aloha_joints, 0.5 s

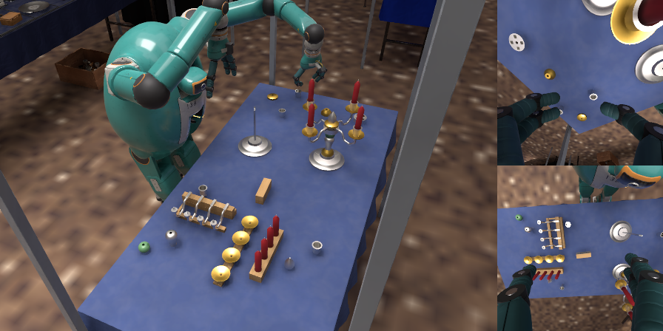R joints 105 62 -47 109 120 -115 -9, 338 -156 1219, 0 0 -100, 0 100 0, 126, tips 0 -75 146, 12 74 147, -12 74 147. L joints 91 66 -78 89 -86 97 -88, 489 315 998, -8 20 -98, -64 -76 -10, 53, tips 0 36 133, 12 -35 134, -12 -35 134. Torso joints 485. Base. Camera 892 -1173 1883, -31 68 -66, 92 40 -2
[1.593, 1.147, -1.363, 1.548, -1.509, 1.699, -1.531, 0.42, 0.000, 0.036, 0.133, 0.012, -0.035, 0.134, -0.012, -0.035, 0.134, 1.835, 1.078, -0.827, 1.906, 2.101, -2.010, -0.148, 1.00, 0.000, -0.075, 0.146, 0.012, 0.074, 0.147, -0.012, 0.074, 0.147, 0.485, 0.000, 0.000, 0.000]

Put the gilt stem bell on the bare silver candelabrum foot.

[1.440, 1.094, -1.450, 1.338, -1.693, 1.528, -2.026, 0.42, 0.000, 0.036, 0.134, 0.012, -0.035, 0.135, -0.012, -0.035, 0.135, 1.835, 1.078, -0.827, 1.906, 2.101, -2.010, -0.149, 1.00, 0.000, -0.075, 0.146, 0.012, 0.074, 0.147, -0.012, 0.074, 0.147, 0.485, 0.000, 0.000, 0.000]
